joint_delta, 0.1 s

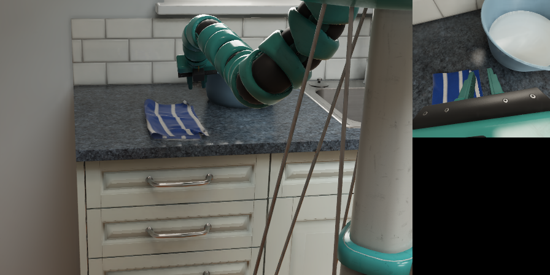R joints -21 15 36 10 26 -23 19, 701 -609 80, 37 -55 -75, -76 -64 10, 28. Torso joints 757. Camera -407 998 591, 52 -79 -33, -83 -56 3

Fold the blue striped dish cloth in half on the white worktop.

R580480503540595471533500
